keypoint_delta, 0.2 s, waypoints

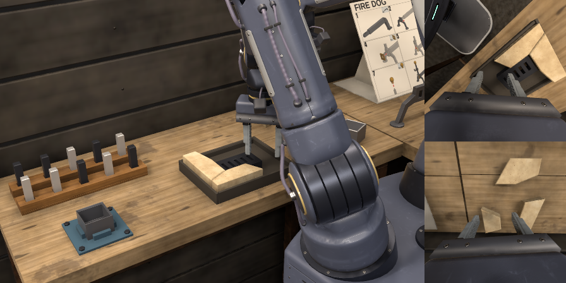R 225 551 1371, 1 100 0, -80 0 -60, 73. L 95 570 1019, 1 100 -1, -97 1 25, 55. Base. Camera 644, -1 47 88, 100 3 0

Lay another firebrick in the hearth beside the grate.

R493517521503500505496500499 L512500510499500488503500512 B500500500
